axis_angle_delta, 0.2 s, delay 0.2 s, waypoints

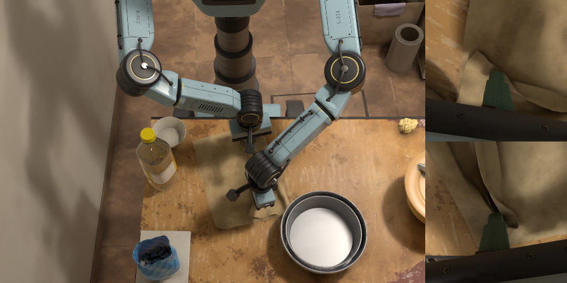R 346 56 21, 0 1 -100, 23 -97 -1, 0. L 522 74 21, 1 -7 -100, -95 -30 2, 0. Camera 1078 71 1468, -45 -8 -89, -4 100 -7

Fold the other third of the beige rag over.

right position: 0.8 -4.3 1.6; rotation: 0.02 0.07 -1.00 6.9; gripper: 3.0
left position: 1.1 -3.8 1.7; rotation: -0.96 -0.26 -0.06 8.5; gripper: 3.0
